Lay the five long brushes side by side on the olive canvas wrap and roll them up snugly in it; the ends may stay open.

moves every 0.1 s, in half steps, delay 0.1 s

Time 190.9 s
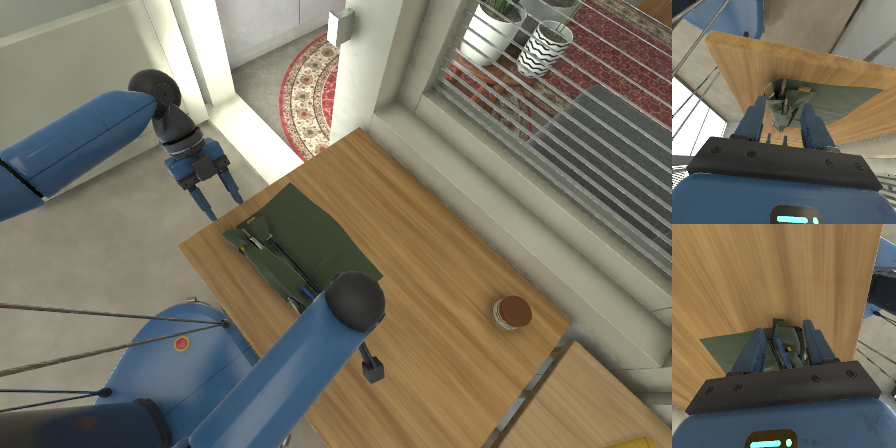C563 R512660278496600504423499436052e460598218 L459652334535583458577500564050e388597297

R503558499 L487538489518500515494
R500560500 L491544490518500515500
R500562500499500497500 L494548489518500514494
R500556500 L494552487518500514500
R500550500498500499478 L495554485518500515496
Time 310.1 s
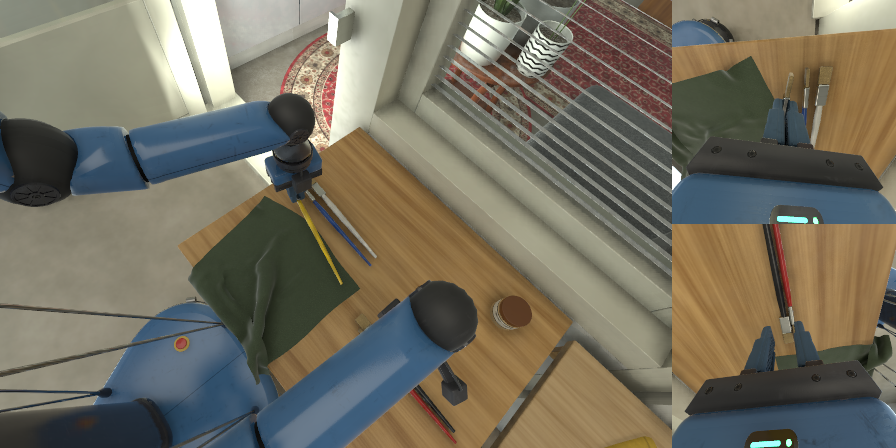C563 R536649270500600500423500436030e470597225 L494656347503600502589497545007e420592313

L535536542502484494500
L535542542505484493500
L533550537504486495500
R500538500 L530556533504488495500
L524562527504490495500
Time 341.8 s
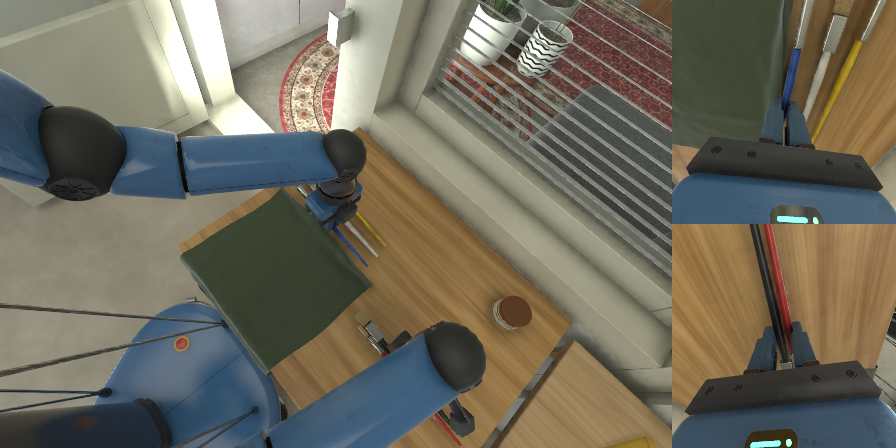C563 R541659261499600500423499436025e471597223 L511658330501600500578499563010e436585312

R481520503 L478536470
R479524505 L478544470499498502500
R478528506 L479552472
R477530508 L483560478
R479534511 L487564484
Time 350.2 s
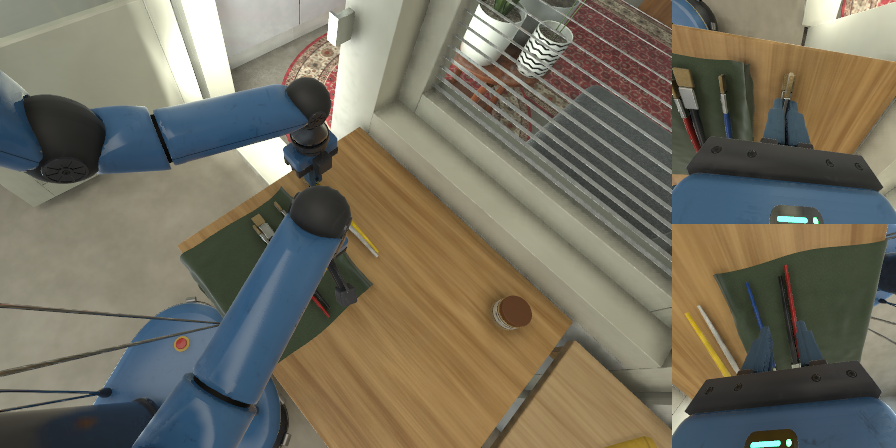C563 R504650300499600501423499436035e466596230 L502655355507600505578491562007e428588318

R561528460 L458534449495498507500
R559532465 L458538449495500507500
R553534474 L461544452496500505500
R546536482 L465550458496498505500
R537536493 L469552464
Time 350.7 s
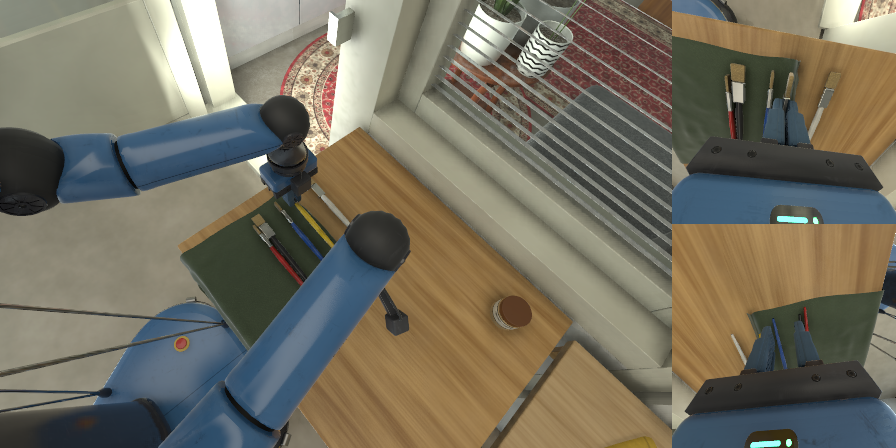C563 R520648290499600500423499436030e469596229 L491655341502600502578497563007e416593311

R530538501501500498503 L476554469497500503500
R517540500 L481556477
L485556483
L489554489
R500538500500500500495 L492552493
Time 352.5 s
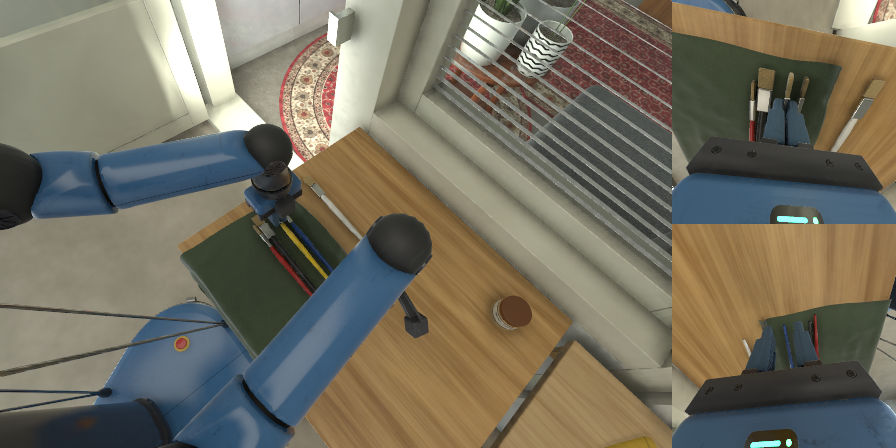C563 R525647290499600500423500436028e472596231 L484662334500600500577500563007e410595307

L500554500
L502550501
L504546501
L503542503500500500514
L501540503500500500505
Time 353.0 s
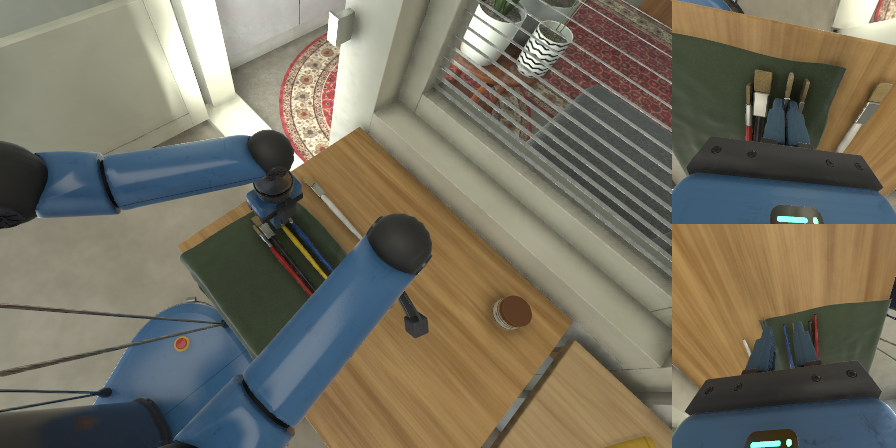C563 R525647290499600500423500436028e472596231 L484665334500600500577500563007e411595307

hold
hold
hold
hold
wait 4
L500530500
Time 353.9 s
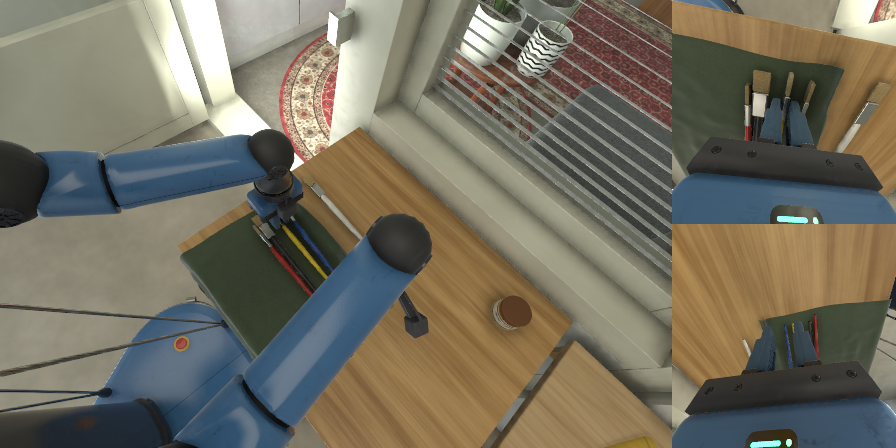C563 R525647290499600500423500436028e472596231 L485665335501600500577500563012e411595308

L500522500500500500504
L503520499
L504520500500500500503
L510516502
L519514505
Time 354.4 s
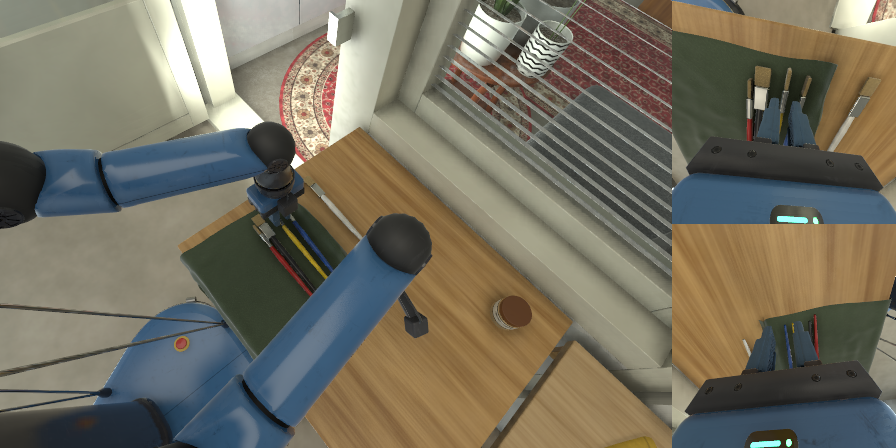C563 R525647290499600500423500436028e472596231 L485661335501600500577499563016e411595307

L531514508
L541516510500500500506
L551520513
L556524516499500502509
L559532519
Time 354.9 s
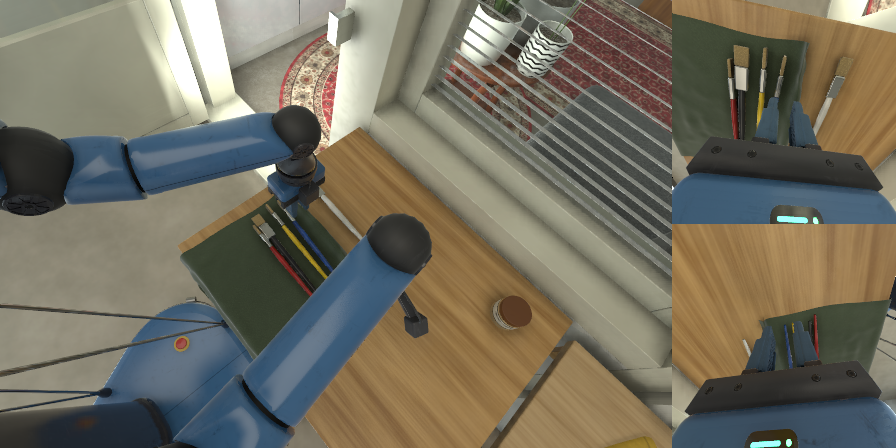C563 R525647290499600500423500436028e472596231 L496654338500600500577500563024e419592310

L558540521500502500500
L553548519
L547554516501500498503
L538560513
L529562509
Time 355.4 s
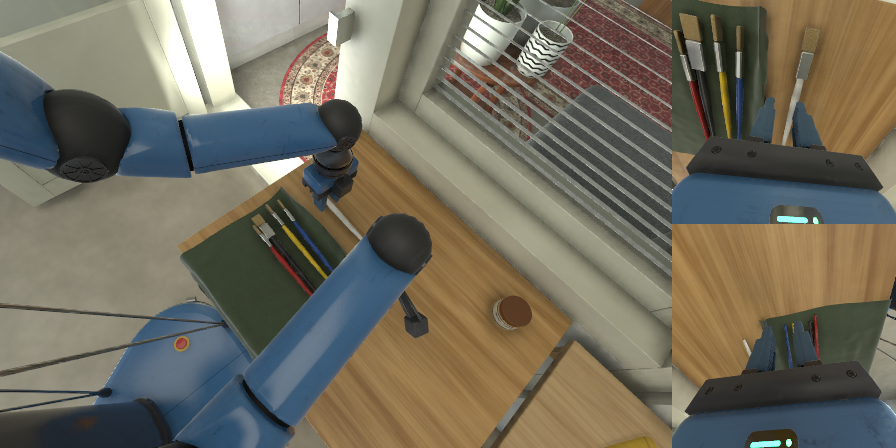C563 R525647290499600500423500436028e472596231 L511657343500600500578500563027e436584316

L517562505
L509560504
L504552501
hold
hold
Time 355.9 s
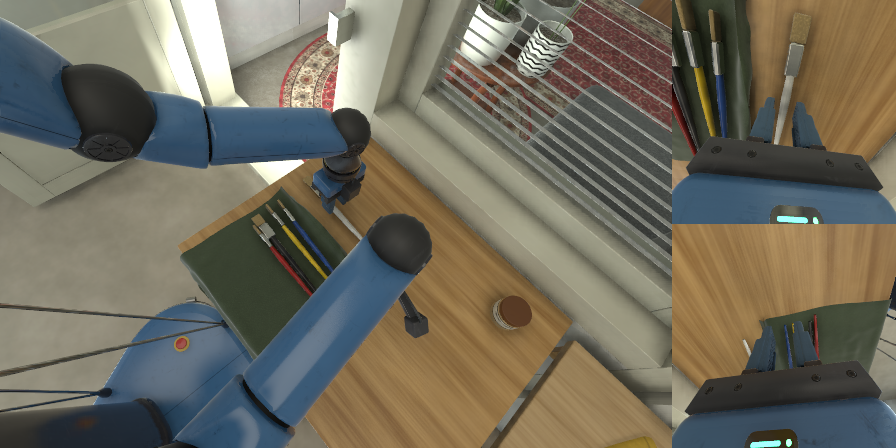C563 R525647290499600500423500436028e472596231 L514661344500600500578500563027e444577319

L500548500
L500556500
L500556500
L500556500
L500552500
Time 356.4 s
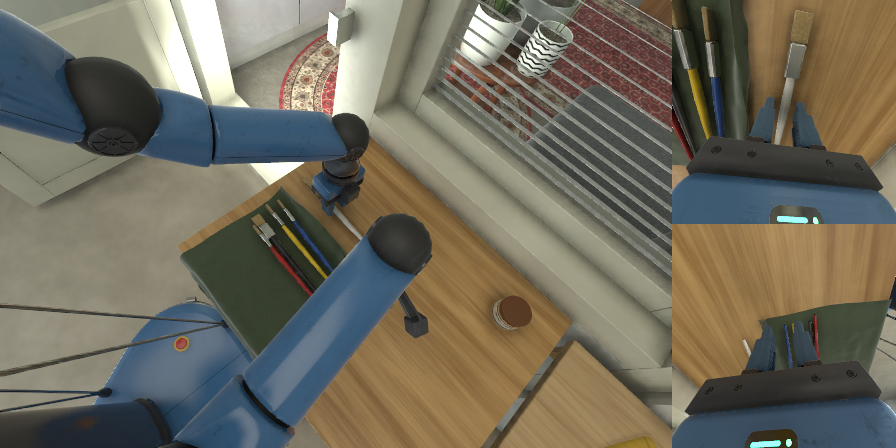C563 R525647290499600500423500436028e472596231 L514665344500600500578500563027e446576320

L500546500
hold
hold
L500540500500500500472
hold
hold
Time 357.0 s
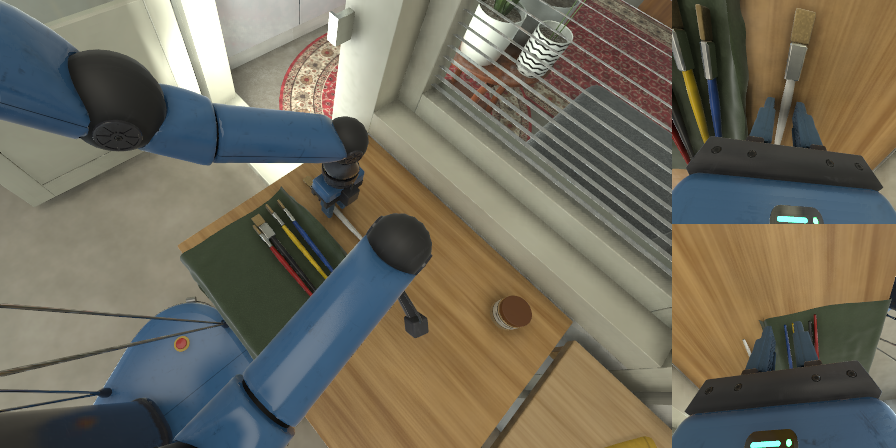C563 R525647290499600500423500436028e472596231 L514666344500600500578500563027e448574321

hold
hold
hold
hold
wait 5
L498532499
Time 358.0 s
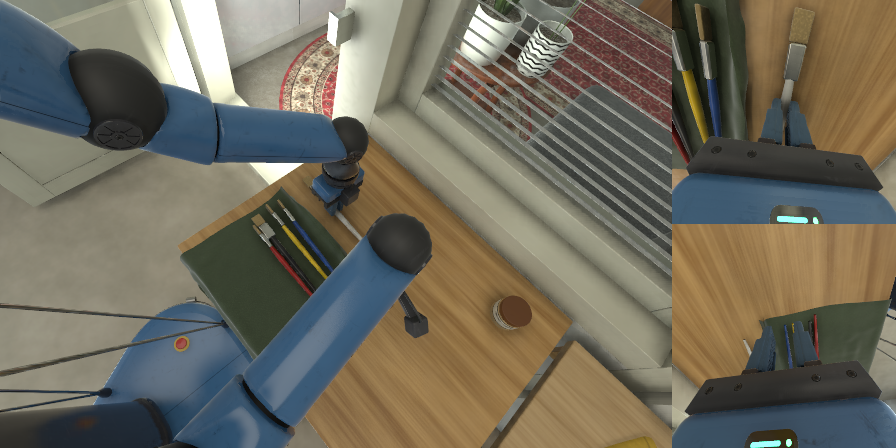C563 R525647290499600500423500436028e472596231 L514666344500600500578500563011e448574321

L498522499
L495516496
L490512492
L483512483
L476514473
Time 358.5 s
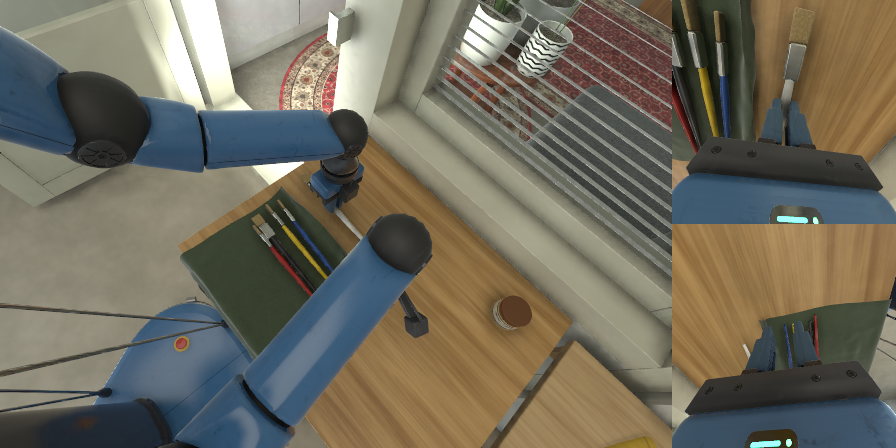C563 R525647290499600500423499436028e472596231 L513661343501600500578499563011e443579318

L468518466
L462520461
L459526458
L457534457
L457542457
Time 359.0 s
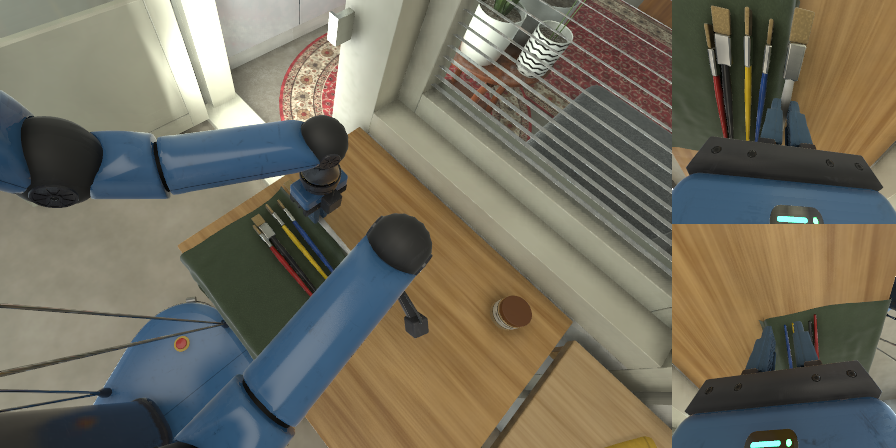C563 R525647290499600500423499436028e472596231 L503655333501600500578499563011e428589311

L459548458
L463554464
L468558468
L475560475
L483560483
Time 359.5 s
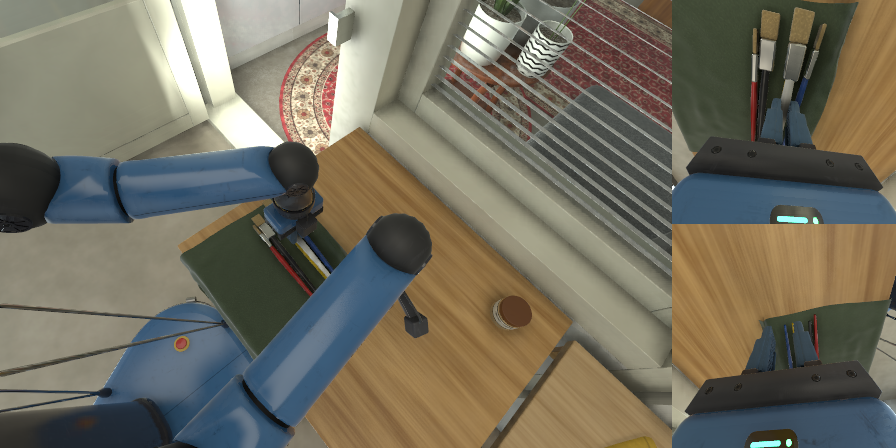C563 R525647290499600500423500436028e472596231 L493658323500600500578500563011e416594306

L491558490
L495556496500498500500
hold
L498542499
hold
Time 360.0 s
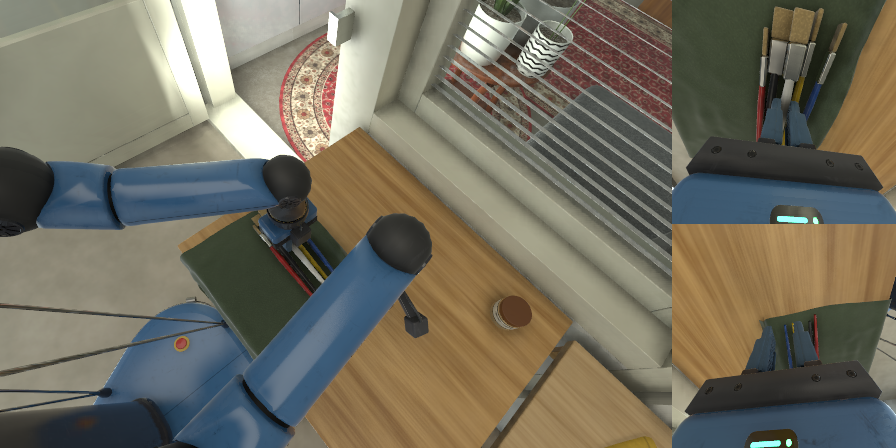C563 R525647290499600500423500436028e472596231 L491662321501600500577500564011e414594305

hold
hold
L502542501
L503546499500500500514
L503544499500500500507
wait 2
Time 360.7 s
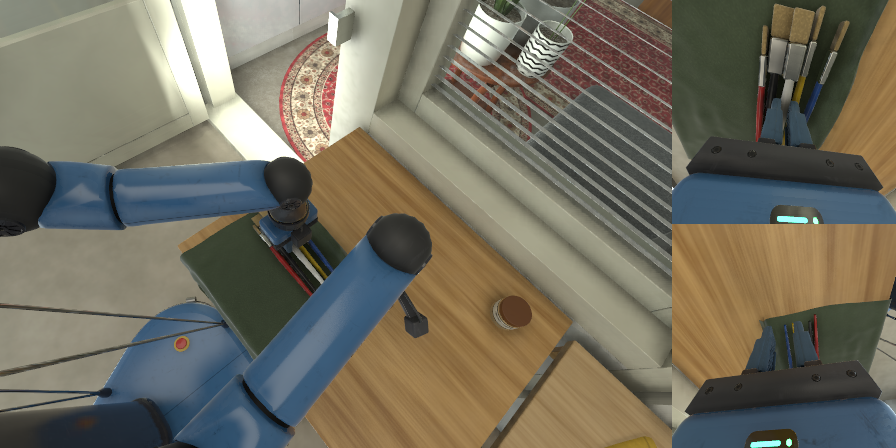C563 R525647290499600500423500436028e472596231 L492663321500600500577500563011e414594305

L500540500
hold
hold
hold
L500538500
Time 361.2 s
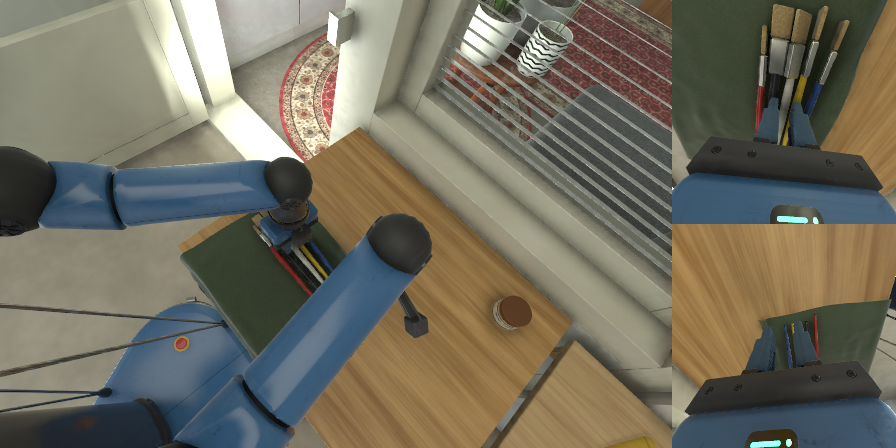C563 R525647290499600500423500436028e472596231 L492663321500600500577500563018e414594305

L500534500
L500530500
L500532500
hold
hold
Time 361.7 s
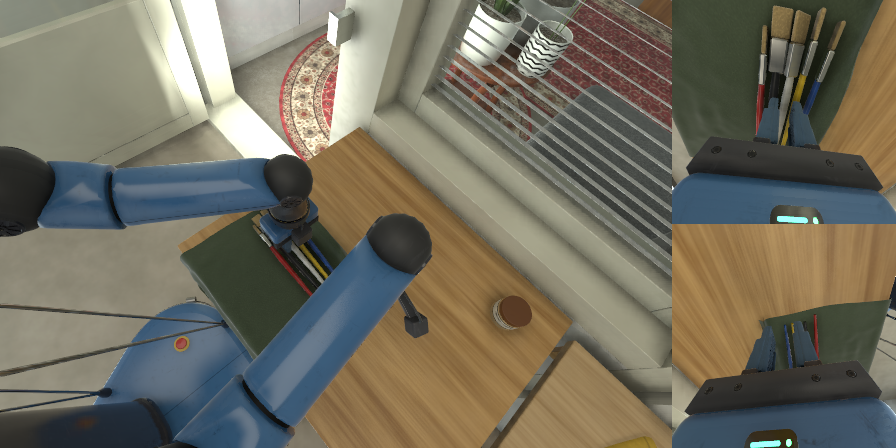C563 R525647290499600500423500436028e472596231 L492662321501600500577499563018e414594305

R499542508 L499532502
R498544516 L500522504500500500505
R494546526 L502518512
R491548533 L503516519500500500504
R490550541 L506518528
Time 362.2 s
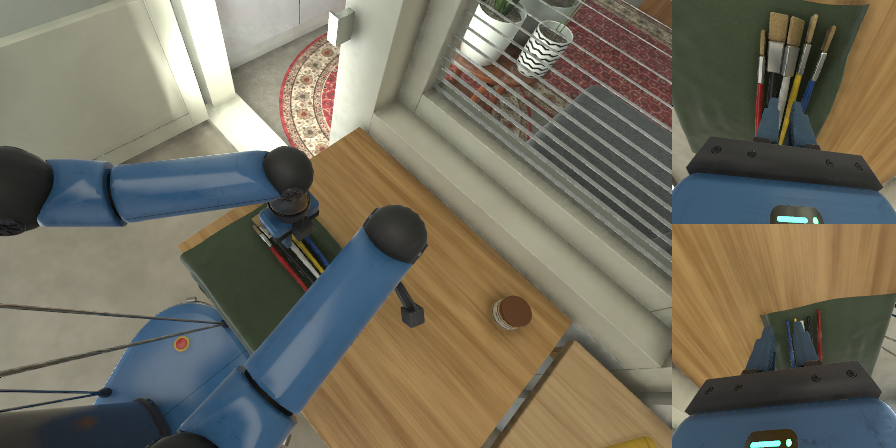C563 R524649294499600500423500436028e473595233 L492658322501600500577499563018e414594305

R491552546500500500503 L509520538500500500506
R491556546 L510524547
R491558546 L511530549500500500503
R490560541 L511536547
R490560531500500500495 L511542543
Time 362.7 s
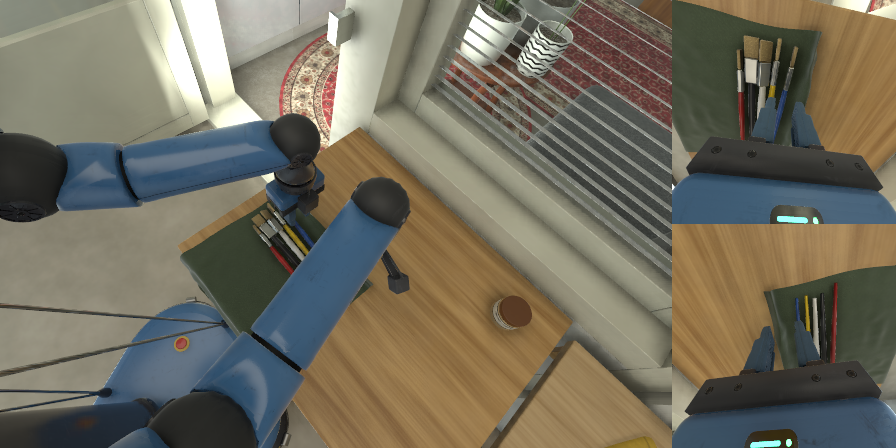C563 R522653306499600500423499436031e476593241 L495654334501600500577500563025e418593309

R494558521 L508548535
R497556514 L505550526500500500500
R497552507502500501505 L502552516
R497548501 L500550511
R498544499 L499546504
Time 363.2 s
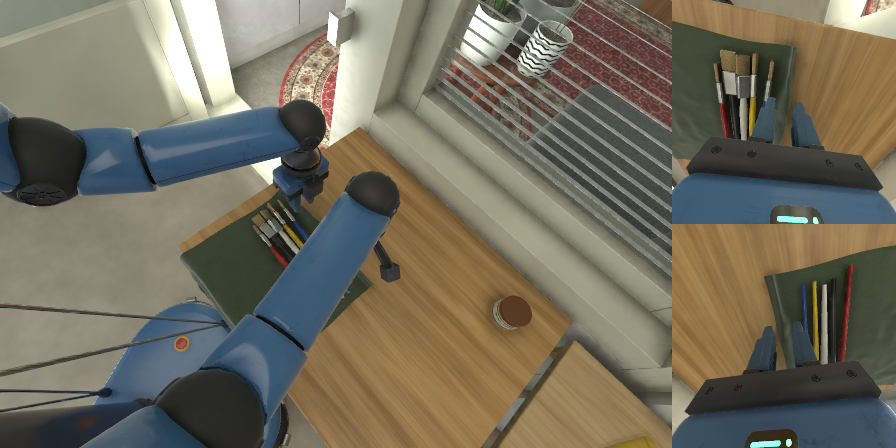C563 R521658311499600500423499436026e478591245 L496657342500600499577500563025e422591313

hold
hold
L500540500
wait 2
R501550503500500500497 L501548498500500500503
R502560505 L501558496
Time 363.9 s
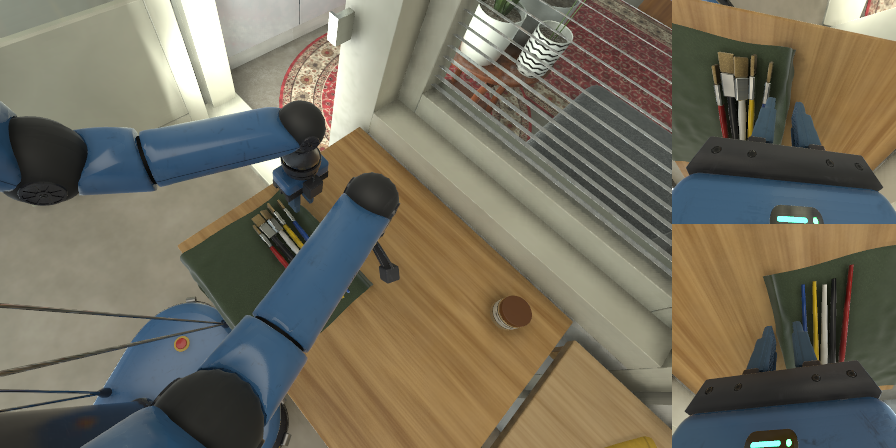C563 R521658311499600500423499436026e478591245 L496657342500600500577500563025e423591313

R502566505500500500507 L500566496
R500568504 L501570498
R497566501 L500568500500500500495
R498562499 L500562500
R500556500 L499558497
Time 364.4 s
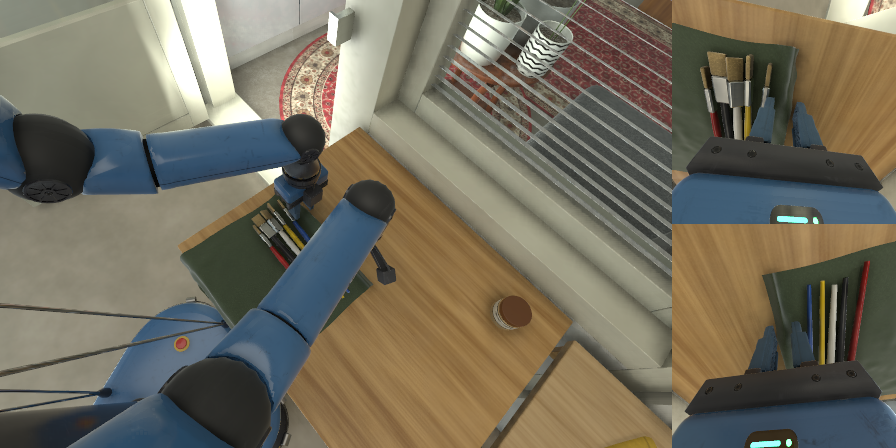C563 R521665312499600500423499436023e479590248 L497664341500600500577500563028e424590313

R500552500 L497562497500500500505
L497562497500500500515
hold
R502540501
hold
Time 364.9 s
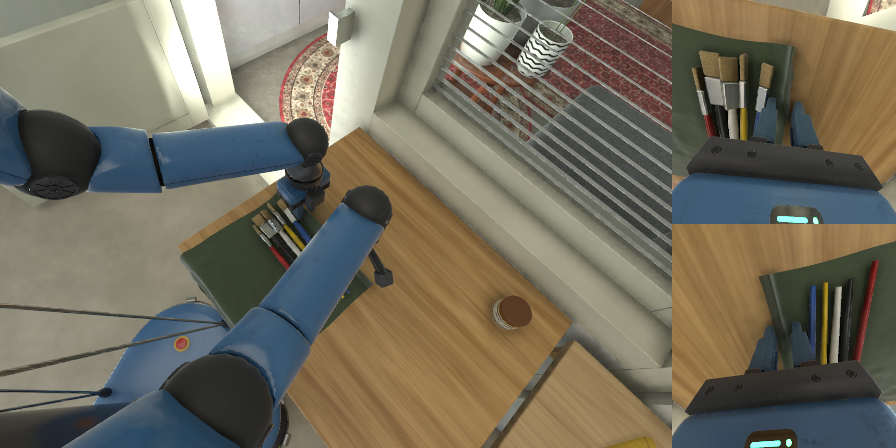C563 R521668312499600500423499436023e480589249 L497667341499600500578501563023e426589314

L500536500499500497493
hold
hold
hold
hold
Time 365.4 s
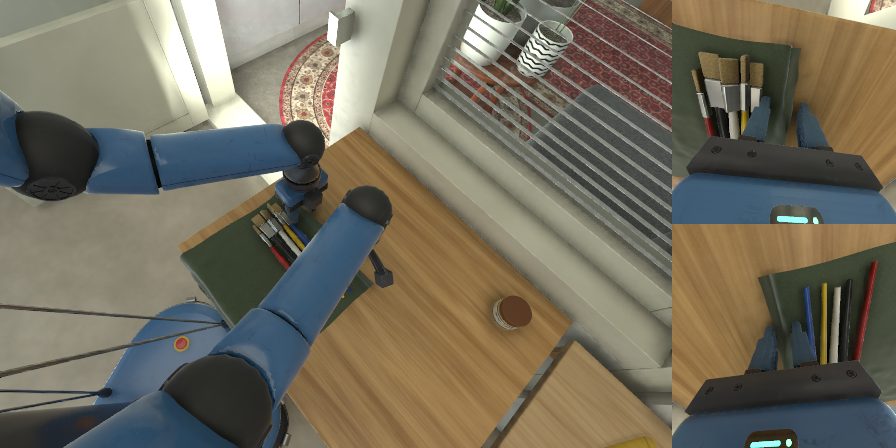C563 R521668312499600500423499436023e480589249 L497667341500600500578500563038e426589314

hold
hold
R498540499500500500490 L498538499500500500490
R500540500500500500490 L498540499500500500490
R500540500500500500490 L500540500500500500493
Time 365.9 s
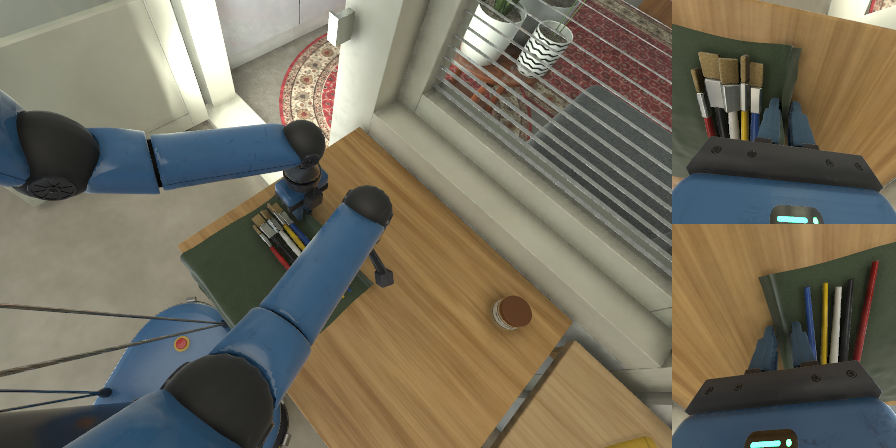C563 R521668312499600500423499436023e480589249 L497667341500600500578500563013e425590314

L500540500500500500493
hold
R500540500500500500494 L500542500500500500495
R500538500500500500494
hold
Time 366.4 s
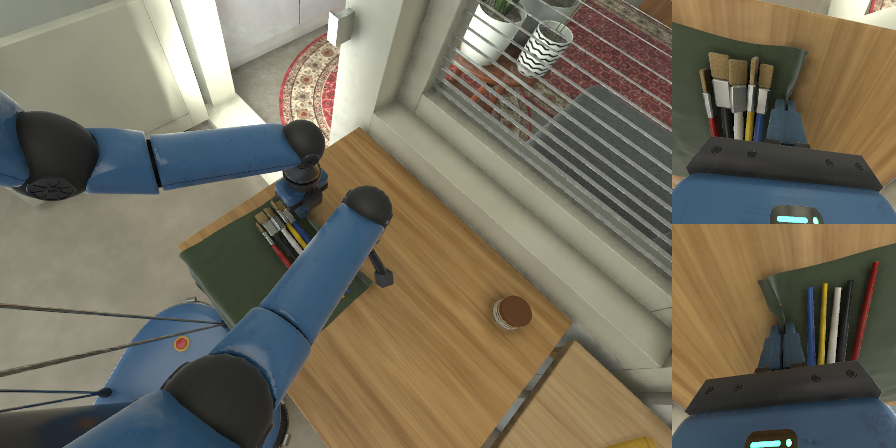C563 R521668312499600500423499436005e480589249 L497667341500600499578500563002e425590314

R500542500500500500495
hold
hold
hold
hold
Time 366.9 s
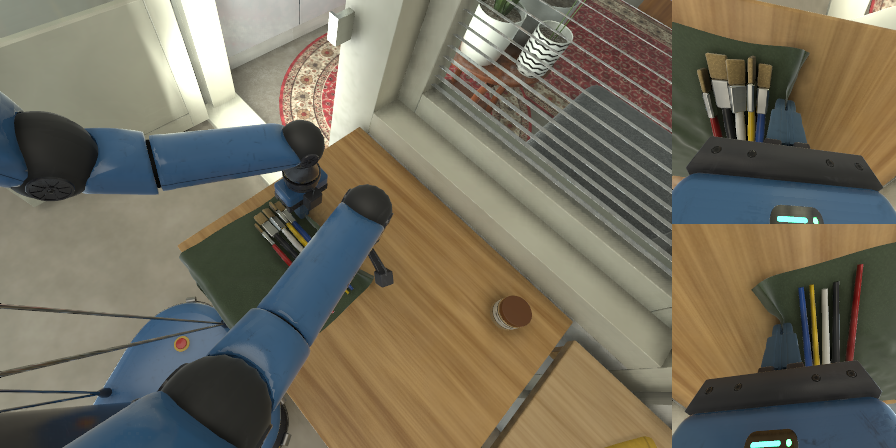C563 R520667312499600500423499436002e480589249 L497667341501600500578500563002e425590314

hold
hold
R502542501 L502538501
R504540501 L504536501
R506538502 L505534504
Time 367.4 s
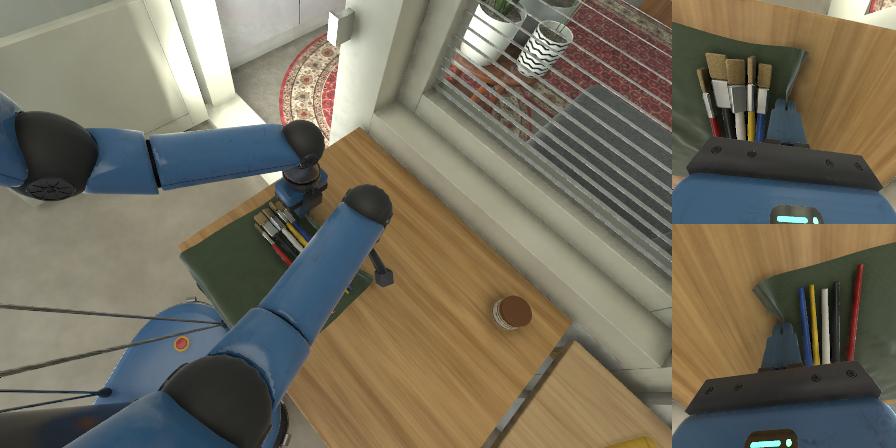C563 R520667312499600500423499436002e480589249 L497667341500600500578500563002e425590314

R507536505 L506534507
R507536505 L505534504
R505538504 L504534501
hold
hold
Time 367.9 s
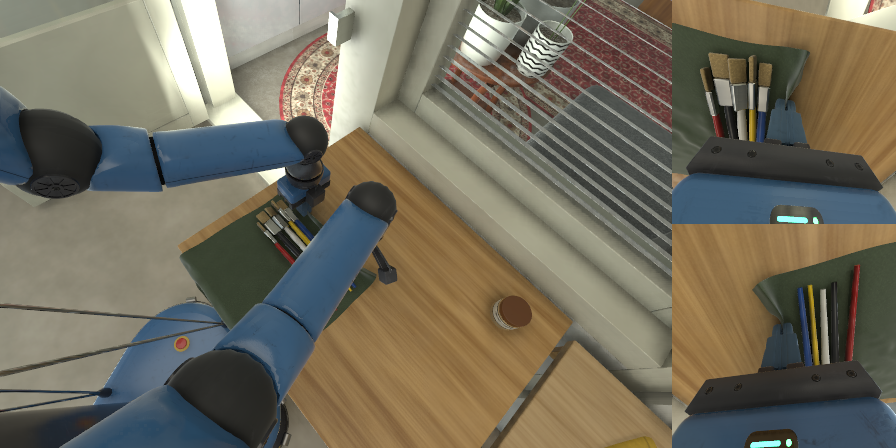C563 R522666313499600500423499436002e480589250 L498665342500600499578500563002e426589314

L500540500
hold
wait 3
R501538503501500498500 L501540503
R505538504 L505540504503500499500
R509540506501500496500 L508540507503500497500
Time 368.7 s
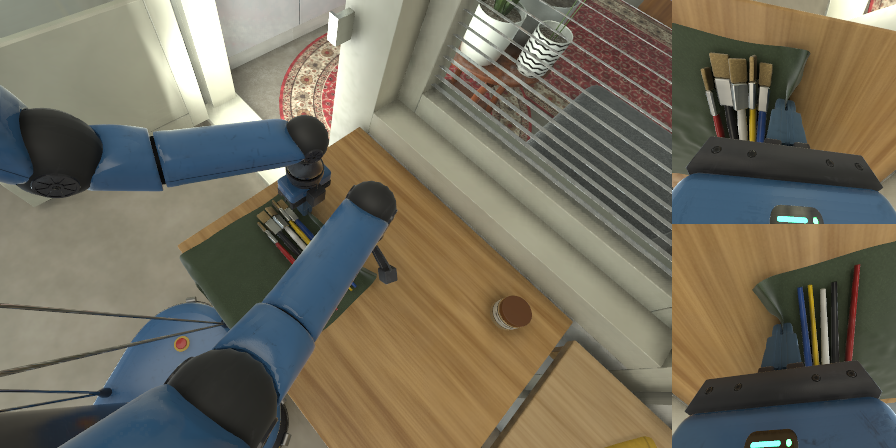C563 R522666313499600501423500436002e480589250 L498665342500600499578500563002e427589315

R512540509503500497500 L510540508504500495500
R513540511504500495500 L511540511504500495500
R515540512505500493500 L513540511504500495500
R515540512505500493500 L515538512505500493500
R518538515505500493500 L516540513505500493500
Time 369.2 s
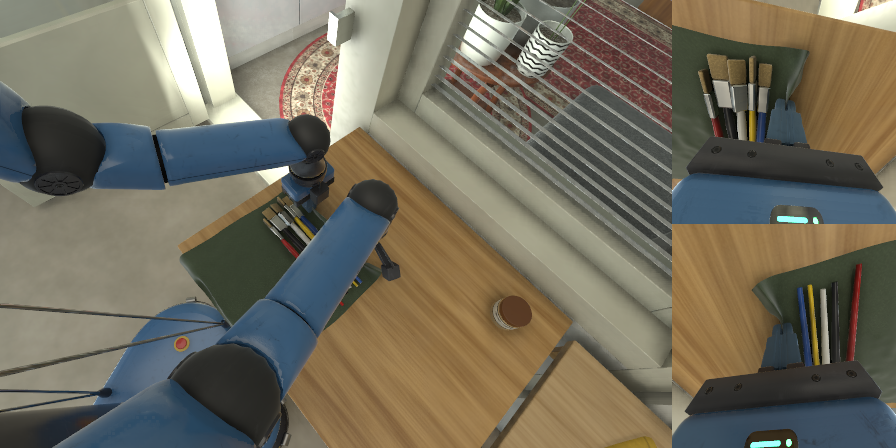C563 R525666316503600503423505436002e481588251 L501665345504600503577495563002e428588315

R518538515505500493500 L518540515507500494500
R518540515507500494500 L519540516507500494500
R518542514507500494500 L520540514506500491500
R519540516507500492500 L520540514506500491500
R519540516506500491500 L518540515507500492500
